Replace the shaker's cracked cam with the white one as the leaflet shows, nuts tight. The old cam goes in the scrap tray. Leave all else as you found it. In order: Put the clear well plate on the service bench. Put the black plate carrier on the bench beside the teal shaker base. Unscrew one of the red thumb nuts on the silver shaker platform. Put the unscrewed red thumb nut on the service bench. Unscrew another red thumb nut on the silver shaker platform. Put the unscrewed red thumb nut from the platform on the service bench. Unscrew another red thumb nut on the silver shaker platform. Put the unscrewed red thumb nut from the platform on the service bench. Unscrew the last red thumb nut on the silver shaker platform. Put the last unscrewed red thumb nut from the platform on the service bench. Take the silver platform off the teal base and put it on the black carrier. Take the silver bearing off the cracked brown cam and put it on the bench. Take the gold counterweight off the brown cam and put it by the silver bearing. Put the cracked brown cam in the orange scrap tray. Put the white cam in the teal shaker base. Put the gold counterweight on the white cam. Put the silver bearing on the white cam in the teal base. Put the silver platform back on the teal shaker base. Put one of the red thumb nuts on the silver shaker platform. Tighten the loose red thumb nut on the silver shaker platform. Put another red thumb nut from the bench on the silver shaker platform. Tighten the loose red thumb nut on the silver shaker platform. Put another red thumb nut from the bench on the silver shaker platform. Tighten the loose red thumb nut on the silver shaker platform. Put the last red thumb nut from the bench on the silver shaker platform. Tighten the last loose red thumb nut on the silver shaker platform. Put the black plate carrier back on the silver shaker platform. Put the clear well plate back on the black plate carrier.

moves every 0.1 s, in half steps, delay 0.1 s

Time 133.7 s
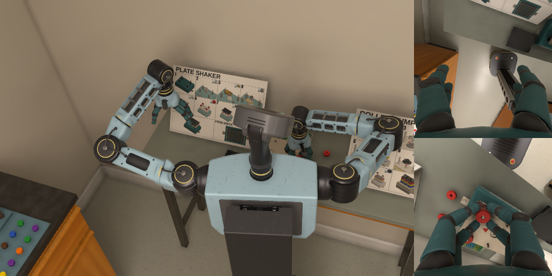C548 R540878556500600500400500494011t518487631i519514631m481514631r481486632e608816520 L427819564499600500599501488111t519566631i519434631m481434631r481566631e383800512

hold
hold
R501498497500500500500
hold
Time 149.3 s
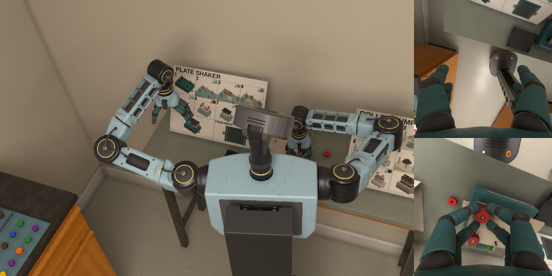C548 R540878556500600500400500508012t519486631i519514631m481514631r481487631e608816521 L427819564499600500599501488111t519566631i519434631m481434631r481566631e383800512

Rt500505500i500496500m500495500r500505500
hold
Rt500505500i500496500m500495500r500505500
R503498496500498500500t500505500i500496500m500495500r500505500
R503498496500496500500t500505500i500496500m500495500r500505500
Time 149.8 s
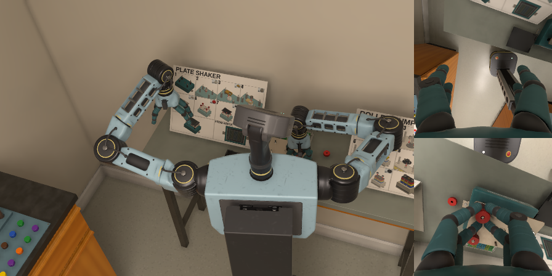C548 R540878556500600500400500507003t519491631i519510631m481509631r481491631e608816520 L427819564499600500599501488111t519566631i519434631m481434631r481566631e383800512

R501498497500492500500t499500500i500496500
R501500497500480500500i500496500
R501500497500462500500t500516491i500479488m500476486r500523486
R501500497501426502500t500530480i500462469m500459466r500541466
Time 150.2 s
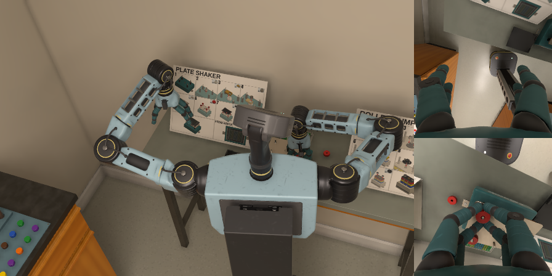C548 R540878556500600500400500500000t518492631i519507631m481507632r481493632e608816520 L427819564499600500599501488111t519566631i519434631m481434631r481566631e383800512

R501498497501392502500t500537469i500455449m500452445r500548445
R501498497500368500500m500454446r500547446
R501496497500358500500t500533472i500457451m500455448r500545448e497488504
R501498497500354500500
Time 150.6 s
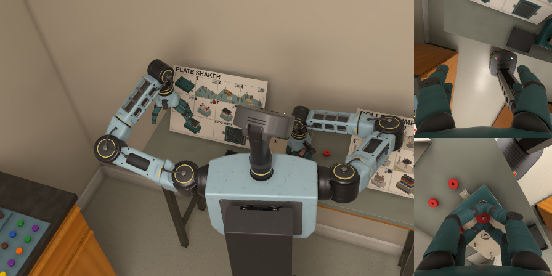C548 R540878556499600500418499442000t519498629i519504630m481503630r481497630e608815520 L427819564499600500599501488111t519566631i519434631m481434631r481566631e383800512

R501498497500354500500
R501498497500354500500m500455448r500545448
R501498497502354499500
R501498497500354500500t499529475i500455449e499488503
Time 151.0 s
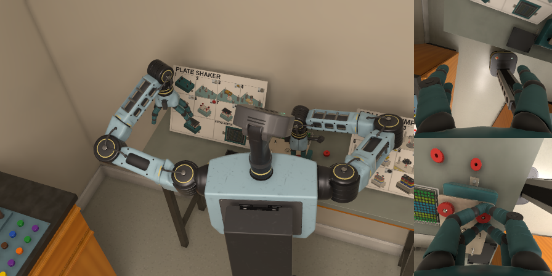C548 R540878555500600499501499400000t520501627i519505630m481503630r481497630e608814521 L427819564499600500599501488111t519566631i519434631m481434631r481566631e383799512

R503498496500354500500i500455449
R503498496500354500500
R503498496500356500500
R503498496501356502500
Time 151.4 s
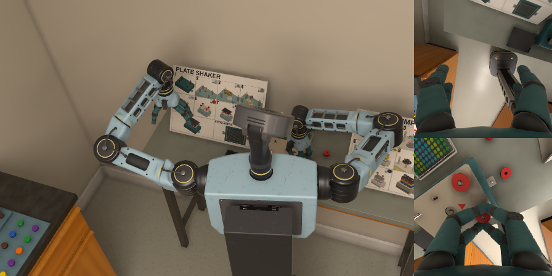C548 R541878555500600499576499435000t520501627i519506631m481503630r481496631e608812521 L427819564499600500599501488111t519566631i519434631m481434631r481566631e383799512

R504498498501354502500i500454448
R504498498501354502500t499529476r500546447e500492500
R502498499500354500500
R502498499500354500500
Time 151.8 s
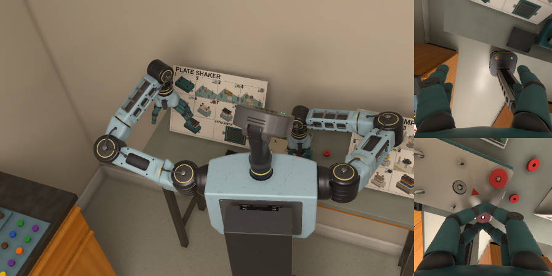C548 R542877555500600499600500504000t520501627i519507631m481503630r481495631e608811521 L427819564499600500599501488111t519566631i519434631m481434631r481566631e383799512

R502498499500354500500i500453447
R502498499501354502500
R502500499501354502500e499488503
R502500499500354500500
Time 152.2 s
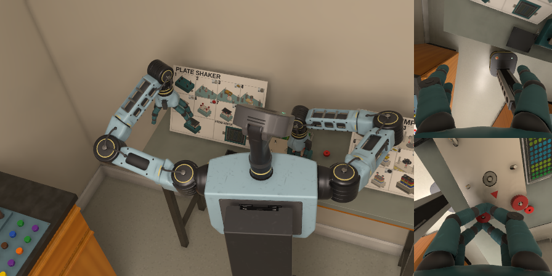C548 R542877556501600500562500578000t520501627i519507632m481503630r481495631e608810521 L427819564499600500599501488111t519566631i519434631m481434631r481566631e383799512

R501498497500356500500r500547446
R501498497500356500500
R501498497500354500500
R501498497500354500500
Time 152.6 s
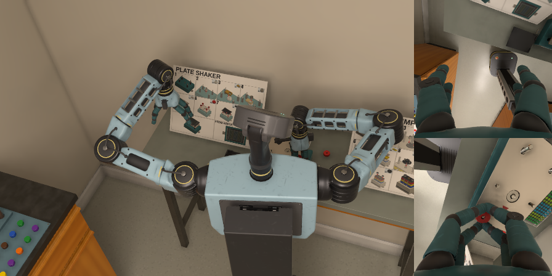C548 R542877556500600501472500596000t520501626i519507632m481503630r481495631e608809521 L427819564499600500599501488111t519566631i519434631m481434631r481566631e383800512

R501500497500362500500
R501500497500402500500
R501500497500448500500
R501498497500482500500
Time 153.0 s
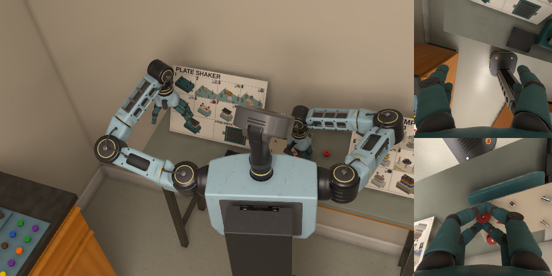C548 R541877556500600501422500563000t520501626i519507632m481503630r481495631e608809521 L427819564499600500599501488111t519566631i519434631m481434631r481566631e383800512

hold
hold
hold
R501500497500504500500t499526480i500455453m500457454r500545453
R501500497500510500500t499512492i500469476m500472478r500530477e496494502
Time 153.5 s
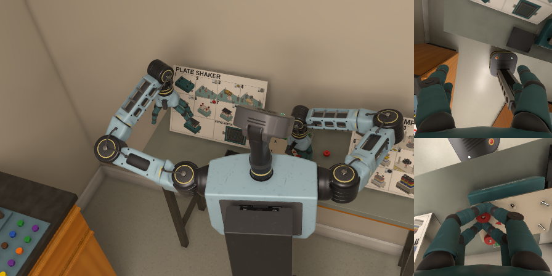C548 R541877557500600500420500559000t520501626i519507632m481503630r481495631e608809521 L427819564499600500599501488111t519566631i519434631m481434631r481566631e383800512

R501500497500526500500t499493502i500495495m500499497r500503496
R501500497500546500500t499486504i500506499m500510500r500492500
R501500497500582500500t499486505m500509501
R501498497500612500500i500508502
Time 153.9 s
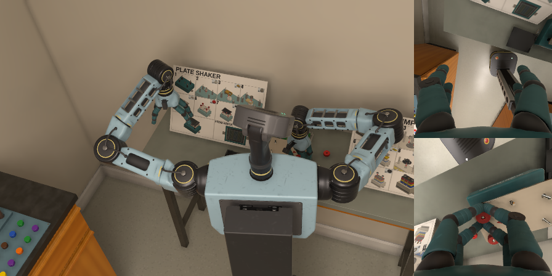C548 R541877556500600500431500573000t519492629i519508630m481508630r481492630e607808522 L427819564499600500599501488111t519566631i519434631m481434631r481566631e383800512

R501498497500634500500m500504501
R502498499500642500500r500498500
R502498499500644500500e502500499
R501500497502644499500
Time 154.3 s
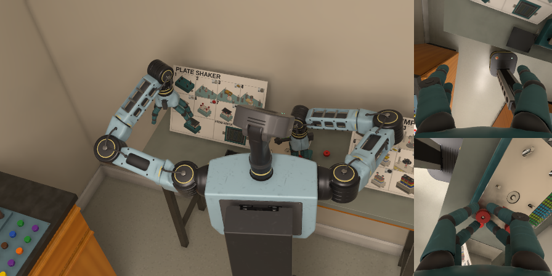C548 R542877556500600500501500600012t518486631i519514631m481513631r481487631e608809521 L427819564499600500599501488111t519566631i519434631m481434631r481566631e383800512

R501500497502644499500
R501500497502644499500
R501498497500644500500
R501498497500644500500
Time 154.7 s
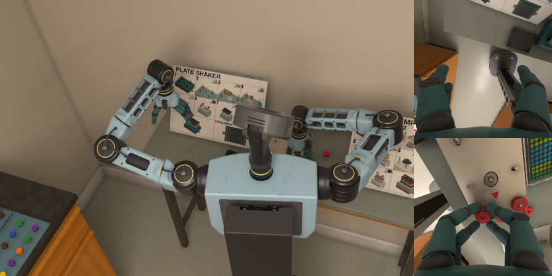C548 R542877556501600500576499565012t518486631i519514631m481514631r481486631e608810521 L427819564499600500599501488111t519566631i519434631m481434631r481566631e383799512

R501498497500644500500e502502499
R503500496500644500500
R501500497502644499500
R501500497502646499500
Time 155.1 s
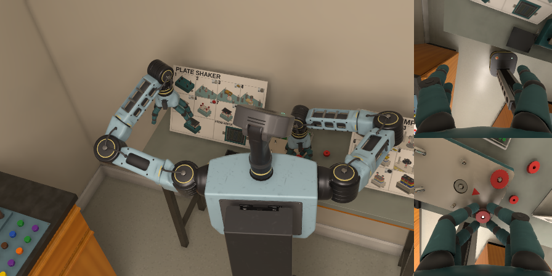C548 R542877555500600499599499487012t518486631i519514631m481514631r481486631e608811521 L427819564499600500599501488111t519566631i519434631m481434631r481566631e383800512

R501500497502646499500
R502498499500644500500e500504500
R502500499500644500500
R501500497500644500500
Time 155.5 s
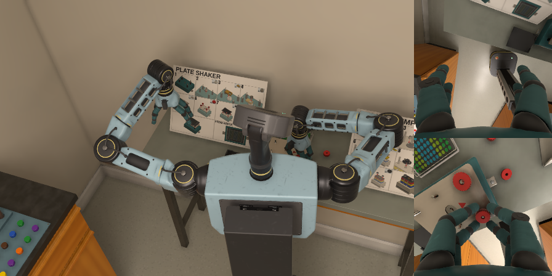C548 R541877555500600499555499417012t518486631i519514631m481514631r481486631e608812521 L427819564499600500599501488111t519566631i519434631m481434631r481566631e383800512

R501500497500644500500
R501498497500644500500
R501498497500644500500e500502500
R501500497500644500500
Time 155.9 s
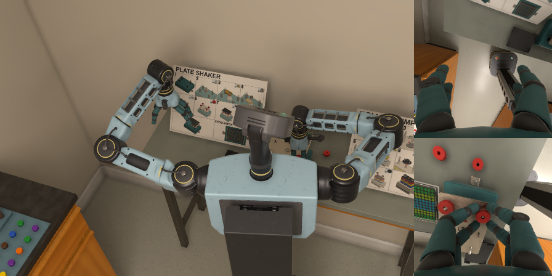C548 R540877555500600500474499403012t518486631i519514631m481514631r481486631e608814521 L427819564499600500599501488111t519566631i519434631m481434631r481566631e383800512

R501500497500644500500
R501500497500644500500
R502500499500644500500
R502500499500638500500
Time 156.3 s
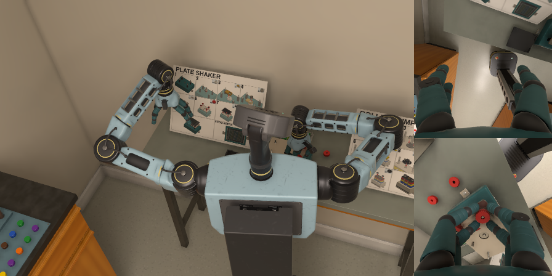C548 R540877556500600500410500456012t518486631i519514631m481514631r481486631e608814521 L427819564499600500599501488111t519566631i519434631m481434631r481566631e383800512

R502500499500598500500
R501500497500552500500
hold
hold
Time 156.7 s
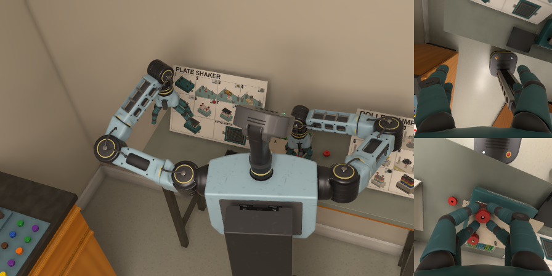C548 R540877556500600500400500507012t518486631i519514631m481514631r481486631e608816520 L427819564499600500599501488111t519566631i519434631m481434631r481566631e383800512

hold
Rt500506500i500495500m500495500r500504500
R503498496
Rt500506500i500495500m500495500r500504500
R501498497500498500500t500506500i500495500m500495500r500504500
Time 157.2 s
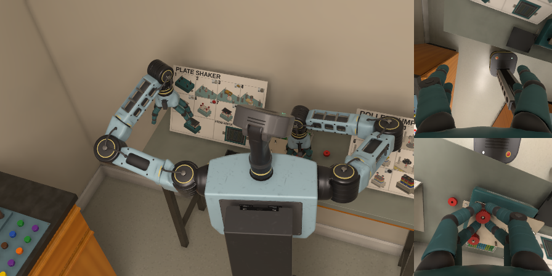C548 R540877556500600500400500508003t518491631i519510631m481510631r481489631e608816520 L427819564499600500599501488111t519566631i519434631m481434631r481566631e383800512

R501498497500496500500i500495500m500495500r500504500
R501500497500492500500t500501500m500499500r500504500
R501500497500480500500t500503499i500498499m500498499r500501500
R501500497500462500500t500517490i500476486m500476486r500522487e499490503
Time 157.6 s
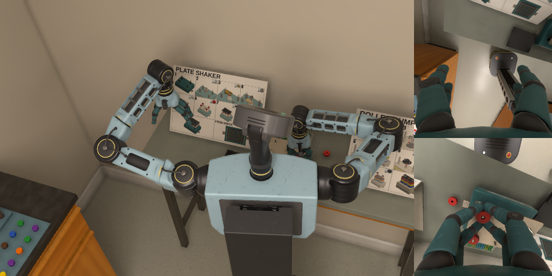C548 R540877556500600500400500505000t519494632i519507632m481508632r481492631e608816520 L427819564499600500599501488111t519566631i519434631m481434631r481566631e383800512

R501500497501426502500t500530479i500460467m500460467r500538469
R501498497501392502500t500529479i500460466m500461467r500538468
R501498497500368500500t500530476i500457460m500459461r500540463
R501496497500358500500t500531475i500456455m500459457r500541459
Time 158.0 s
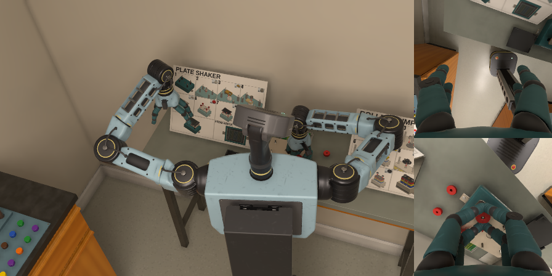C548 R540877556499600500408499461000t519499629i519505630m481503629r481496629e608815520 L427819564499600500599501488111t519566631i519434631m481434631r481566631e383800512

R501498497500354500500t499533471i500454448m500457450r500543452
R501498497500354500500i500454447e499486503
R503498496500354500500t499532472
R501498497500354500500m500456450
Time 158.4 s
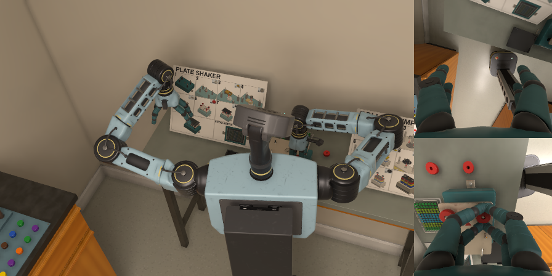C548 R540877555500600499479499402000t519499628i519506631m481502629r481497629e608813521 L427819564499600500599501488111t519566631i519434631m481434631r481566631e383800512

R501498497501354502500
R503498496501354502500
R503498496501354502500
R503498496502354499500i500452446
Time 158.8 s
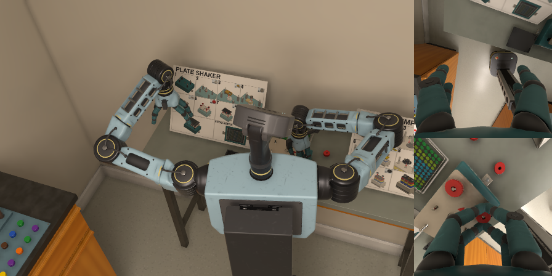C548 R541877555500600499560499420000t519499628i519507631m481503630r481497629e608812521 L427819564499600500599501488111t519566631i519434631m481434631r481566631e383800512

R503498496502354499500m500456449e497486504
R503498496500354500500
R503498496500354500500
R504498498500356500500
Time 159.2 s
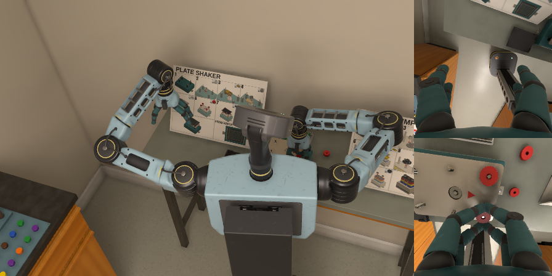C548 R541877555501600499600499494000t519499628i519507632m481503630r481496629e608811521 L427819564499600500599501488111t519566631i519434631m481434631r481566631e383800512

R503498496501356502500
R503498496500354500500
R501498497500354500500e499490503
R502498499500354500500
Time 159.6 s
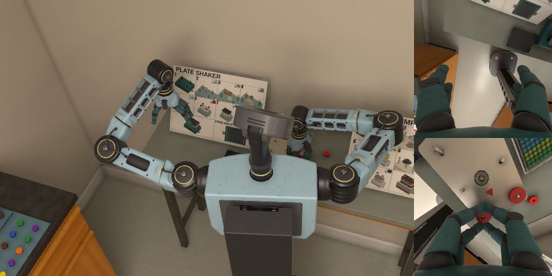C548 R542877555501600500578499563000t519499628i519507632m481504630r481496629e608810521 L427819564499600500599501488111t519566631i519434631m481434631r481566631e383800512

R502498499498354501500m500455448
R502500499500354500500r500541455
R502500499500354500500r500540456
R502500499500354500500
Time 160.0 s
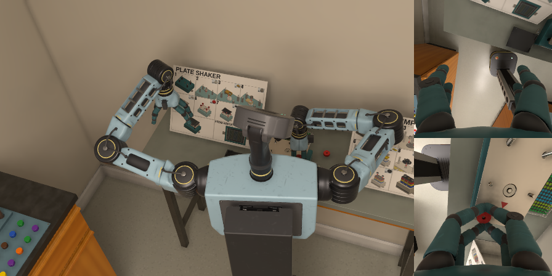C548 R542877556501600500503500600000t519500628i519507632m481504631r481499627e608809521 L427819564499600500599501488111t519566631i519434631m481434631r481566631e383800512

R502500499500354500500m500455447e497492504
R502500499500362500500r500540457
R499500498500402500500
hold
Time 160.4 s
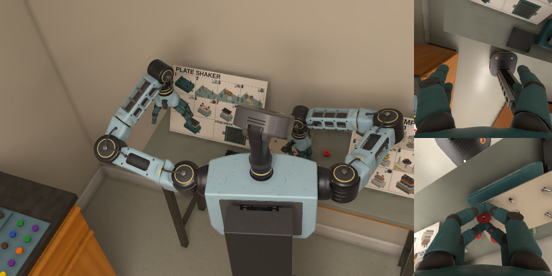C548 R541877556500600501428499570000t519500628i519507632m481505631r481499627e608808521 L427819564499600500599501488111t519566631i519434631m481434631r481566631e383800512

Rm500454446
hold
R499498498500500500500
hold
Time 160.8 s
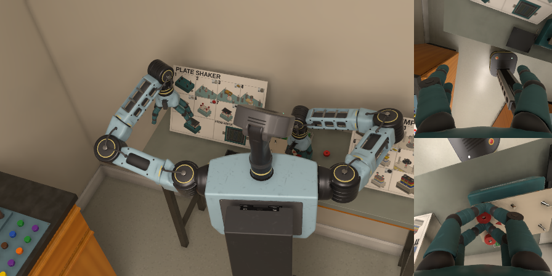C548 R541877556500600501420500559000t519500628i519507632m481506632r481499627e607808522 L427819564499600500599501488111t519566631i519434631m481434631r481566631e383800512

Rm500453445
Rt499528477i500455453m500456453r500536464
R501500497t499509492i500473479m500474479r500517487
Rt499483502i500506497m500507497r500486502
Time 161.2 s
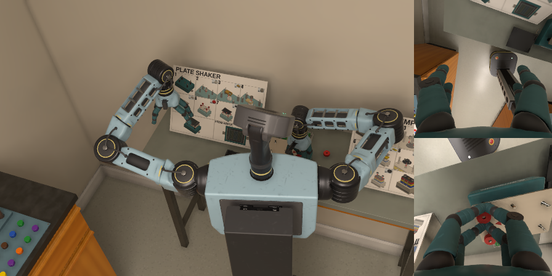C548 R541877556500600500419500559000t519499628i519507632m481506632r481499627e607808522 L427819564499600500599501488111t519566631i519434631m481434631r481566631e383800512

Rt500475503i500520500m500520499r500474505
Rt500475503i500524502r500475505
Rt500484501i500522502r500480503
Rt500495501i500509501r500491501
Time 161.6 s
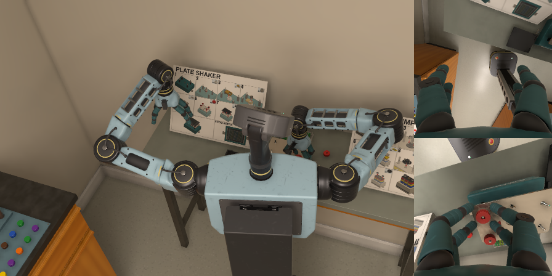C548 R541877556500600501420500559032t519475631i519523631m481523631r481478631e608808521 L427819564499600500599501488111t519566631i519434631m481434631r481566631e383800512

Ri500502500r500497500
Rt500501500
Ri500499500
hold
R501498497
R501498497500504500500
R501498497500514500500
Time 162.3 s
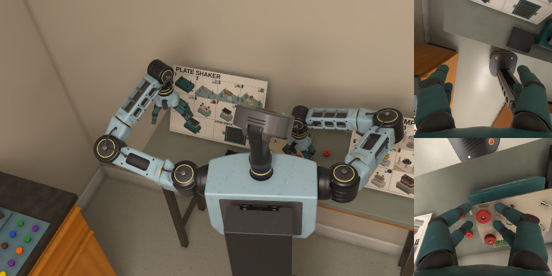C548 R541877556500600500420500560039t519473631i519527631m481527631r481473631e608808521 L427819564499600500599501488111t519566631i519434631m481434631r481566631e383800512

R501500497500542500500
R502500499500580500500
R506500499500600500500
R517500503500598500500
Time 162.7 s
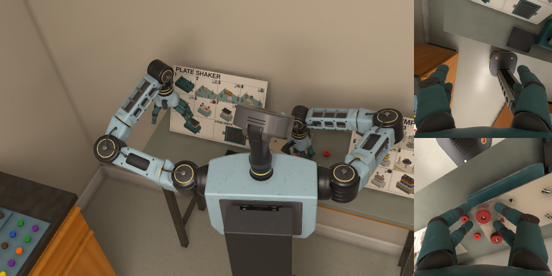C548 R541877556500600500447500585039t519473631i519527631m481527631r481473631e608809521 L427819564499600500599501488111t519566631i519434631m481434631r481566631e383800512

R524500504500576500500
R528500502500550500500
R522498500500528500500
hold
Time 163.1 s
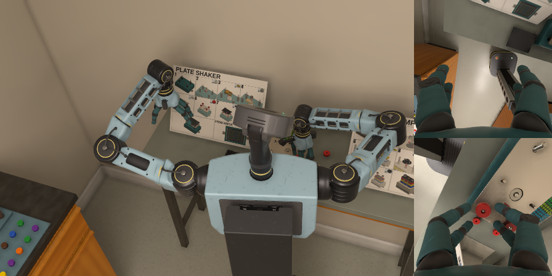C548 R546877557500600500480500598039t519473631i519527631m481527631r481473631e610809519 L427819564499600500599501488111t519566631i519434631m481434631r481566631e383800512

hold
hold
hold
Rt500511500i500488500m500488500r500511500
hold
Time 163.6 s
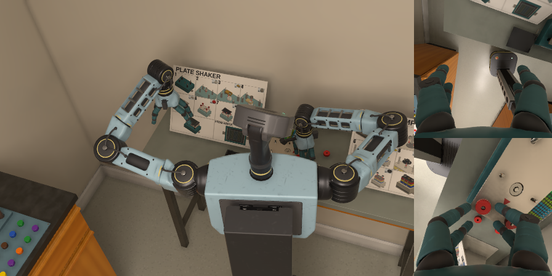C548 R546877557500600500482500598035t519475631i519526631m481525631r481475631e610809519 L427819564499600500599501488111t519566631i519434631m481434631r481566631e383800512

Rt500503500i500497500m500498500r500503500
Rt500503499i500494498m500494498r500506498
Ri500494498m500495498r500505498
Rt500505499i500492498m500493498r500506498
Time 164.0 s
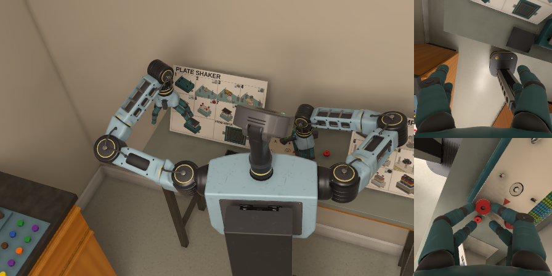C548 R546877557500600500482500598023t519481631i519520631m481518630r481482630e610809519 L427819564499600500599501488111t519566631i519434631m481434631r481566631e383800512

hold
Rr500502500
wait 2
R501496497
R501492497
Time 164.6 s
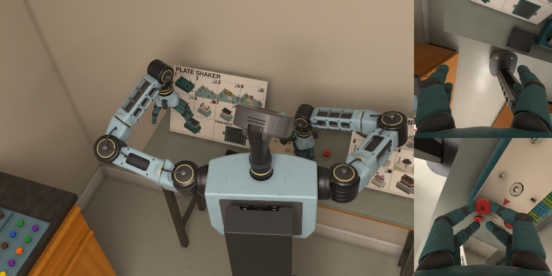C548 R546877557500600500482500598022t519481631i519519631m481512629r481487629e610809519 L427819564499600500599501488111t519566631i519434631m481434631r481566631e383800512

R503484496
R503476496e502484499 Le501500502
R502474499
R501478497
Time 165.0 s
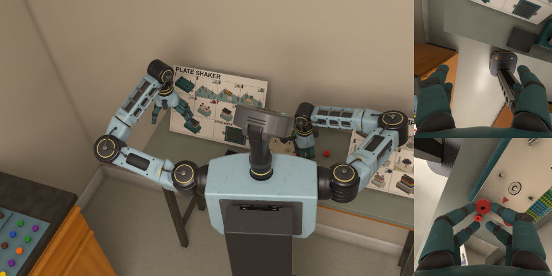C548 R546874557500600500482500598022t519481631i519519631m481512629r481487629e611807519 L427819564499600500599501488111t519566631i519434631m481434631r481566631e383800512

R501486497
hold
hold
hold
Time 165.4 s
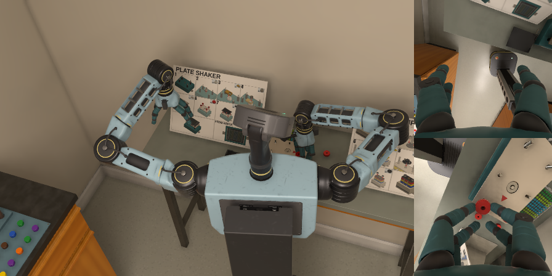C548 R546872557501600500482500598022t519481631i519519631m481512629r481487629e611806518 L427819564499600500599501488111t519566631i519434631m481434631r481566631e383800512

R505496496501506502500
R509492491501516502500
R523498478502536499500
R535512467500556500500
R549530454500576500500
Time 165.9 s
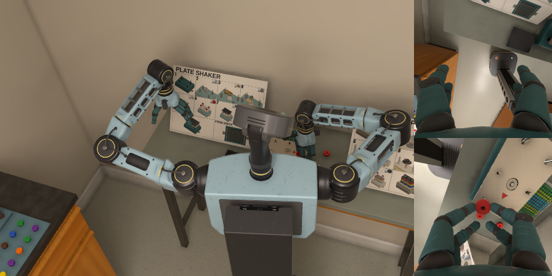C548 R548872555500600500494500600022t519481631i519519631m481512629r481487629e614807515 L427819564499600500599501488111t519566631i519434631m481434631r481566631e383800512

R558544450500588500500
R562550445500594500500
R562554444499598498500
R562554444500598500500
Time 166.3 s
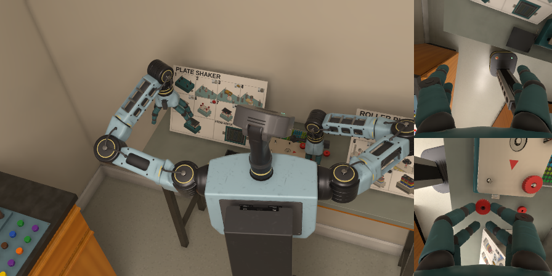C548 R557878548500600500537499593022t519481631i519519631m481512629r481487629e619809508 L427819564499600500599501488111t519566631i519434631m481434631r481566631e383800512

R562554445499598498500e534516432
R562554445500598500500e533512426
R562554444500598500500e526508430
R556554446500592500500e522512431
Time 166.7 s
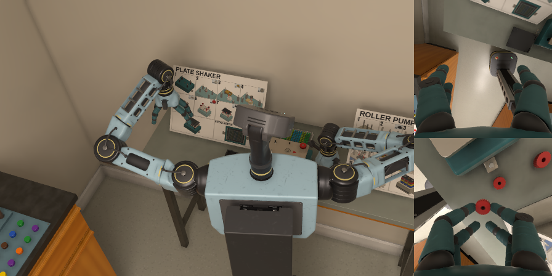C548 R569888537500600500586500551022t519481631i519519631m481512629r481487629e627813492 L427819564499600500599501488111t519566631i519434631m481434631r481566631e383799512

R551550453500582500500
R538542464499560498500
R524534477499540498500
R512524488
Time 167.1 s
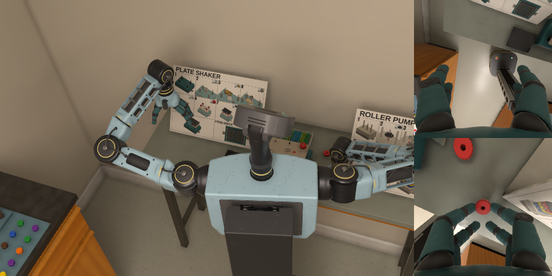C548 R576897530500600500600500508022t519481631i519519631m481512629r481487629e629815484 L427819564499600500599501488111t519566631i519434631m481434631r481566631e383799512

R505516496500508500500
hold
hold
hold
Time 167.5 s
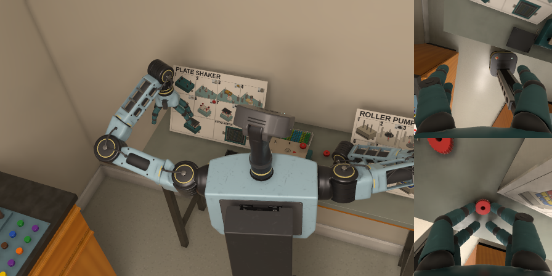C548 R577900529500600499600500502022t519481631i519519631m481512629r481487629e629815484 L427819564499600500599501488111t519566631i519434631m481434631r481566631e383799512

R499500498
hold
R497500499
R497502499
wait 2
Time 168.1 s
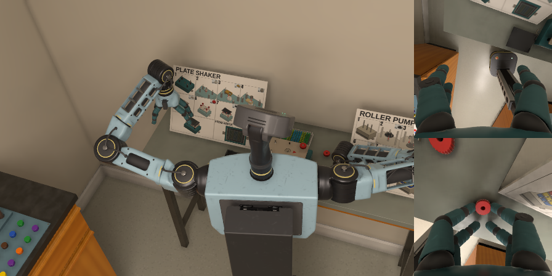C548 R577900529500600500600500502022t519481631i519519631m481512629r481487629e629815484 L427819564499600500599501488111t519566631i519434631m481434631r481566631e383799512

hold
Rt500502499i500497499
Rt500499500i500499500
Rt500498500i500502500m500502500r500498500
Rt500496500i500504500m500505500r500495500
Rt500492500i500509500m500511501r500489501
Rt500491500i500510500m500511501r500489501
Rt500492500i500510500m500509501r500491501
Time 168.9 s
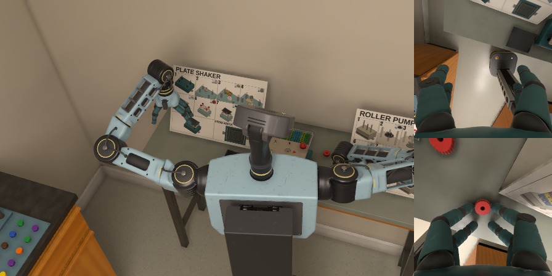C548 R577900529501600500600500502032t519476631i519523631m481519629r481481630e629815484 L427819564499600500599501488111t519566631i519434631m481434631r481566631e383799512

Rt500495500i500507500m500506501r500495501
Ri500505500r500497501
Rt500501500i500498500m500499500r500501500
Rt500505499i500492499m500494499r500506499
Ri500491499
